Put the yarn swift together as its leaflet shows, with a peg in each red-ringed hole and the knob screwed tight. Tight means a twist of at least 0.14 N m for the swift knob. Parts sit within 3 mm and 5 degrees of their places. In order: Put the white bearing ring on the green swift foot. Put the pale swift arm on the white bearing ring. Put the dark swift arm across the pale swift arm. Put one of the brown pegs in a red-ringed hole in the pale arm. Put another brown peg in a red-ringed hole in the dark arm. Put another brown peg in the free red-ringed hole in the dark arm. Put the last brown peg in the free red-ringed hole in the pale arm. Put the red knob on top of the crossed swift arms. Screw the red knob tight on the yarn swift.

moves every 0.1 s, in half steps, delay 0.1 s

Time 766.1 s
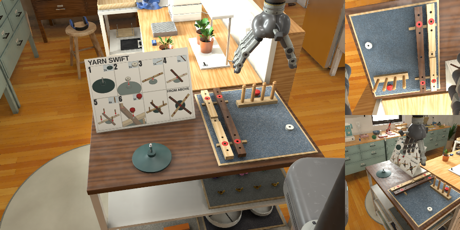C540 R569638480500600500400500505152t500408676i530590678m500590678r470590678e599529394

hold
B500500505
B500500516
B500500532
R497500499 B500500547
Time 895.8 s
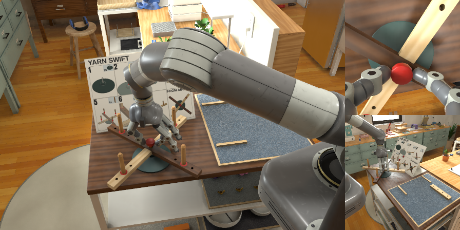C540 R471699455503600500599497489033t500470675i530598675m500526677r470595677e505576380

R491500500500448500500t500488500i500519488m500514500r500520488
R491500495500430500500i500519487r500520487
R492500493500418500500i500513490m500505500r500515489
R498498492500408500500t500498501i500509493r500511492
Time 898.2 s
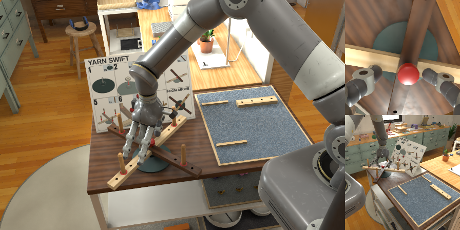C540 R472699457499600497465497406061t500457676i530624657m500541678r470625657e537562427

R495498494500410500500
R499500489500422500500
R503500488500438500500
R502500490500466500500
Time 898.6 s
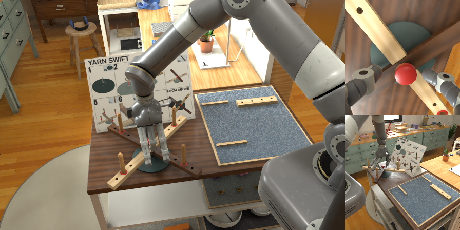C540 R471699456501600497534497406061t500457676i530624657m500541678r470625657e539565431

hold
hold
hold
R503500501500502500500t500509500m500492501
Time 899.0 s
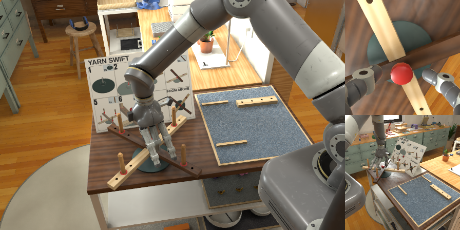C540 R471700454502600497548497412061t500457676i530624657m500541678r470625657e540565432

R503500501500504500500t500512500m500489501
R501500502500504500500t500513499m500488500
R501498502500506500500t500513500m500487500
R502498499500508500500t500503499m500496499
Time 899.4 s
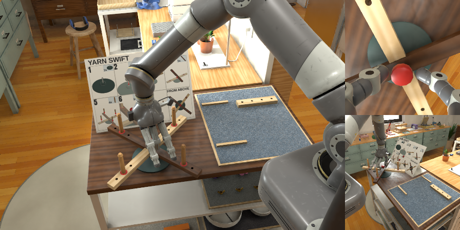C540 R471700455502600497545497411038t500468676i530624657m500530678r470625657e540565432

R501500497500510500500t500508498i500496503m500489497r500496504
R499500498500524500500t500513496i500494505m500482493r500493506
R500500500500542500500t500517494i500492506m500477491r500493506
R500500500500562500500i500492506r500492506
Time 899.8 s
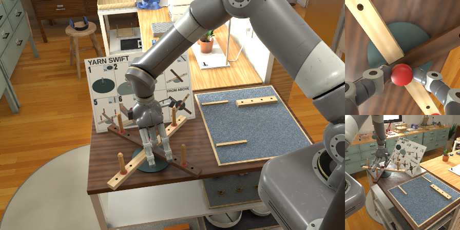C540 R471700455501600497531497405028t500473676i530620660m500524677r470620661e539564431

R500500500500582500500t500516495i500492506m500477492r500492506
R500498500500596500500i500492505r500492506
R500498500500604500500i500492505r500492505
R500500500500608500500i500492505r500492505e478488464
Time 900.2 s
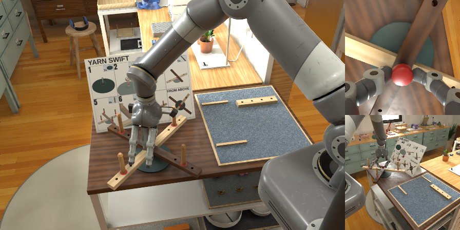C540 R471700455499600497466497406027t500473675i530610667m500524677r470611668e537562427

R500500500500608500500i500493504r500493504
R500498500500608500500i500493504m500477491r500493504
R498500501500608500500i500493504
R498500501500608500500r500495502
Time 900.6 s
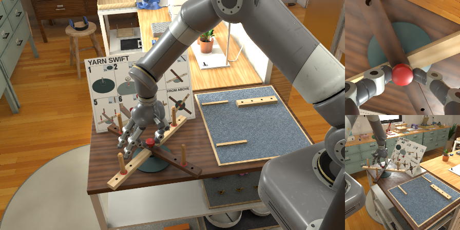C540 R471700455497600498407496464027t500473675i530601673m500524677r470602673e532560420

R498500501500608500500i500494503
R499500503500608500500r500497501
R501500502500608500500r500496501e469502453
R501500502500606500500
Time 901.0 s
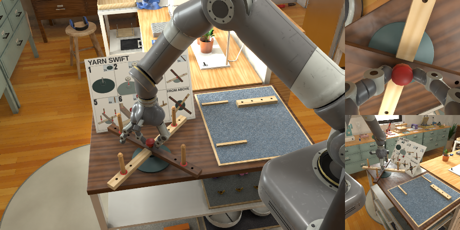C540 R471700455496600501411496546027t500473676i530595676m500523677r470597675e526559411

R501500502500606500500
R502500504500608500500
R502500504500608500500
R502500504501608497500
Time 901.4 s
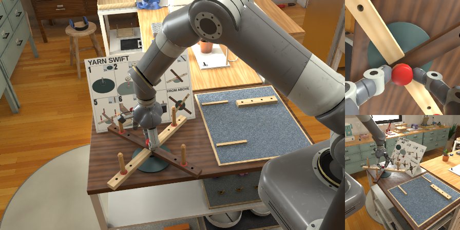C540 R471700455498600503476497597027t500473676i530594676m500523677r470594676e520561401

R504500503501604497500
R504500503500582500500
R504500503500560500500
R504500503502552499500e483516473
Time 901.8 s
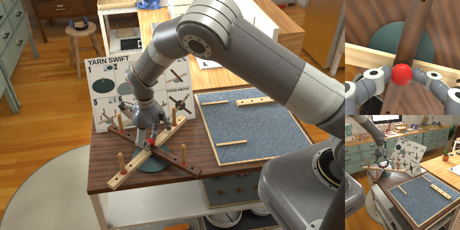C540 R471700455501600503545497589027t500473676i530594676m500523677r470594676e514565393

R503500501502550499500
R503500501500550500500
R504500503500552500500
R503500501500552500500
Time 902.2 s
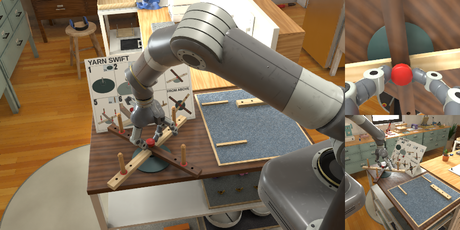C540 R471700455502600502576497565027t500473676i530594676m500523677r470594676e510569388

R501500502500548500500
R500500504500530500500
hold
hold
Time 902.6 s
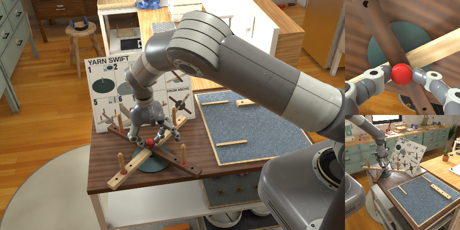C540 R471699455502600502591497542027t500473676i530594676m500523677r470594676e508571385

Rt500513496m500483494
Rt500504499m500494499
R503500501t500499500m500501500
Rt500498500m500502500
Rt500497500m500503500
Rt500496500m500504500
Rt500488499i500514493m500512500r500513493
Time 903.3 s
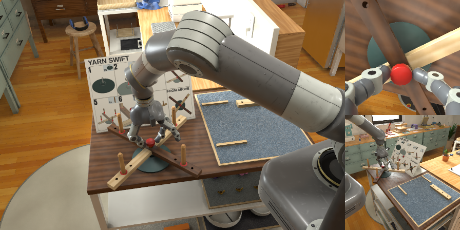C540 R471699455502600502591497542033t500469676i530594676m500526678r470594676e508571385

Rt500488499i500517491m500512500r500522488
Rt500492500i500517490
Ri500516489m500505500r500513492
Ri500513490r500511492
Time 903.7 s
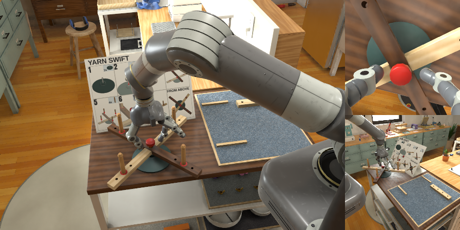C540 R471700455502600502591497542056t500459676i530612667m500538678r470614665e508571385

Ri500509493
Ri500505496r500505496
R500498500
R500496500
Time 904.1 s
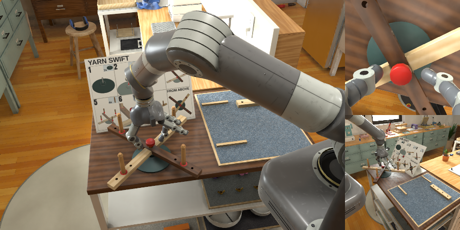C540 R471700455502600502591497542058t500458676i530624657m500539678r470624658e508571385

R503486501r500501499
R503472501
R500444500
R498420501r500502498
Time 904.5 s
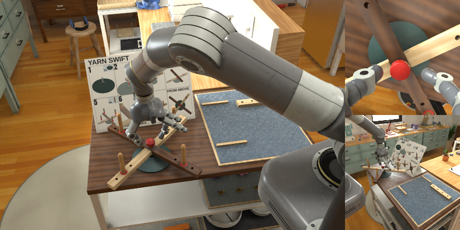C540 R472695455502600502591497542058t500458676i530625657m500539678r470623658e509569384

R499400498
R503392496
R514390493499492498500e537446476
R530394488499482498500
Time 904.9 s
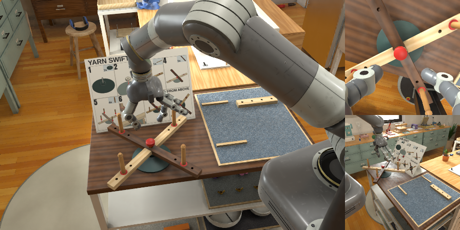C540 R472672455502600502591497542058t500458676i530625657m500540678r470623659e516558380

R552416480499468498500
R577442475499454498500
R591466468499444498500
R600484463499438498500
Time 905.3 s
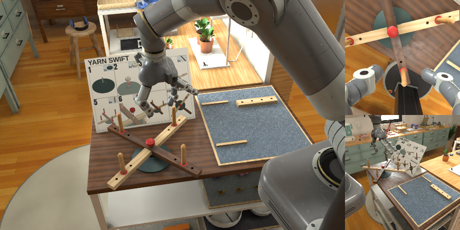C540 R485656450501600503575497566058t500458676i530625657m500540678r470623659e530542376

R595494466499440498500
R582498472501450497500
R559500479501466497500
R536498487499480498500
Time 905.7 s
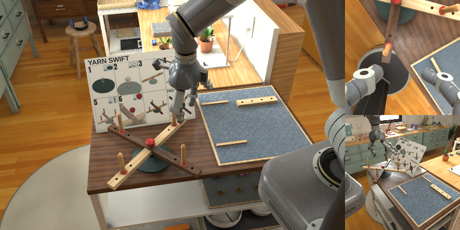C540 R505654443500600504541496591058t500458676i530625657m500540678r470623659e551529375

R517498494499490498500
hold
R500500500499500498500
hold
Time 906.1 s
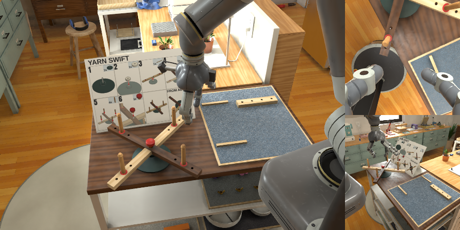C540 R508654441500600504535496594058t500458676i530625657m500540678r470623659e556527375

hold
hold
R500500500
hold
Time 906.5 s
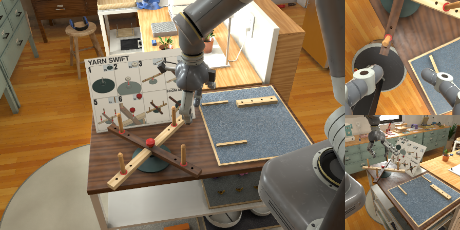C540 R508654442501600504535496594058t500458676i530625657m500540678r470623659e556527375

hold
hold
R500500500
hold
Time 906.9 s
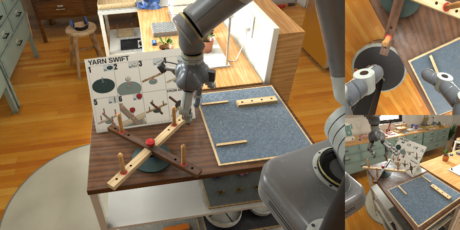C540 R508654442501600504535496594058t500458676i530625657m500540678r470623659e556527375

done
